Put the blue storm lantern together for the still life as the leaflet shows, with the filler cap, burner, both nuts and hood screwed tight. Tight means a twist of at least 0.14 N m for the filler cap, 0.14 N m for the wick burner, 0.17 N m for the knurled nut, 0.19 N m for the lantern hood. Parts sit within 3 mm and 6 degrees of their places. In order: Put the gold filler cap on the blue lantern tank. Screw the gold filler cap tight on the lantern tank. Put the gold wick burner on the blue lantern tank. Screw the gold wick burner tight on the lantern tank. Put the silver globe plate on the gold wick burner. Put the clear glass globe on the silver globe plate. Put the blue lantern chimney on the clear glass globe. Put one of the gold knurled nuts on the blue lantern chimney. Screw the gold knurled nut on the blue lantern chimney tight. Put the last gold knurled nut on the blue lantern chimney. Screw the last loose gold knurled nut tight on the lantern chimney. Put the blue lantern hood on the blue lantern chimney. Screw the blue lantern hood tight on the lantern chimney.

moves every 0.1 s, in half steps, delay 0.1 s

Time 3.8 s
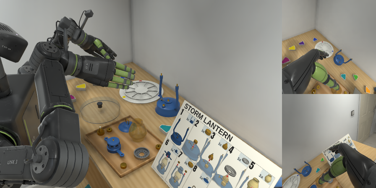C531 R473599455529560575594498465096t515488623i521606624m504606625r487607622l472604602e454600360 L462629545573563473493468405096t515512623i521394624m504394625r487393622l472396602e393634585

Re500500500 L505496471509514504500e522486497
Re500500500 L508496460512520507500e529480495
L509498452514524508500e533476493
L510498444518528509500e542474492
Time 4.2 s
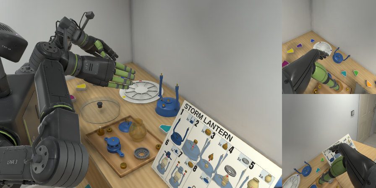C531 R473599455529560575594498465096t515488623i521606624m504606625r487607622l472604602e454600360 L463629538567568470483475405096t515512623i521394624m504394625r487393622l472396602e397631584

L512496441518530509500e545468487
L511494440518530509500e548466484
L510492437520530510500e551464483
L510498437519532512500e546464480
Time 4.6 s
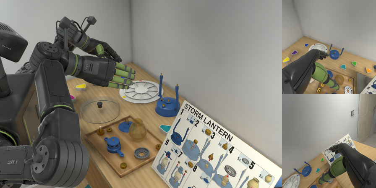C531 R473599455529560575594498465096t515488623i521606624m504606625r487607622l472604602e454599360 L465629526555577467464486408096t515512623i521394624m504394625r487393622l472396602e407625581

L511502436517532511500e540462478
L510510434518530509500e537458475
L510518434518530509500e535460474
L509528436518530509500e531462473
